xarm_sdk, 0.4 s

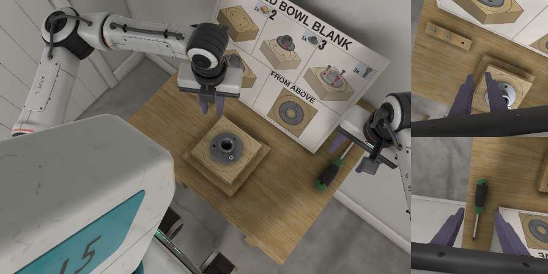R 546 -188 907, 0 0 -100, 0 100 0, 64. L 439 132 910, -1 -1 -100, 52 -85 0, 25. Base. Camera 196 -101 1641, 23 25 -94, 65 -76 -5
right.set_servo_cartesian([545.7, -187.6, 907.0, 179.9, 0.0, -179.9])
right.set_gripper_position(423)
left.set_servo_cartesian([438.6, 132.4, 909.6, 179.9, 0.5, 31.6])
left.set_gripper_position(163)
base.move(0.0, 0.0, 0.0)

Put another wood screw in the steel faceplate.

right.set_servo_cartesian([545.7, -187.8, 906.9, 179.9, 0.0, -179.9])
left.set_servo_cartesian([468.5, 189.9, 900.9, 180.0, 0.1, 20.0])
